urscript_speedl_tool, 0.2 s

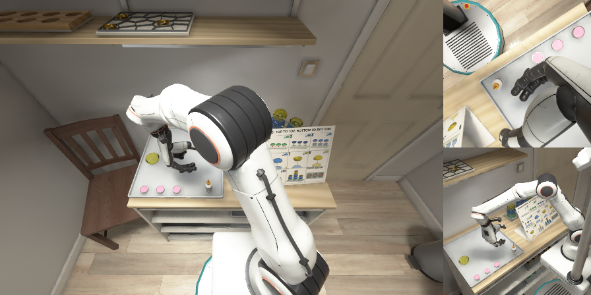R -107 620 448, 79 58 22, -51 81 -31, 70, tips 21 20 177, 34 112 178, 9 112 178, -14 58 94, -31 55 84. Base. Head 0 50. Camera 828, 0 77 64, 100 0 0

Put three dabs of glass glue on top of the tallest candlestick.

speedl(in_tool([-0.002, 0.040, -0.019, -0.09, -0.36, -0.57]), a=5)
rq_move(132)
set_thumb([0.001, 0.005, 0.000])
set_index([0.000, 0.000, 0.000])
set_middle([0.000, 0.000, 0.000])
set_ring([0.000, 0.000, 0.000])
set_little([0.000, 0.000, 0.000])
set_base([0.000, 0.000, 0.00])
set_head([0.00, 0.00])
